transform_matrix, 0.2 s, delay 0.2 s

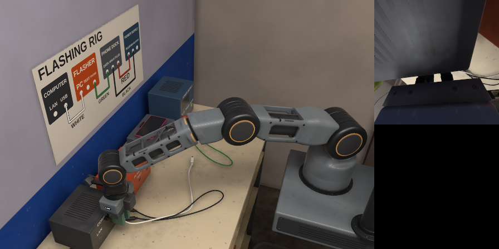R 588 330 53, -2 -2 -100, 0 -100 2, 16. Base. Camera 161 939 871, 29 -77 -57, -94 -35 0
matrix: 1.000 0.003 -0.015 0.588 0.003 -1.000 -0.019 0.330 -0.016 0.019 -1.000 0.053; gripper: 0.016
base: 0.000 0.000 0.000

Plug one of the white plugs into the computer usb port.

matrix: 1.000 0.004 -0.005 0.593 0.004 -1.000 -0.016 0.331 -0.005 0.016 -1.000 0.054; gripper: 0.009
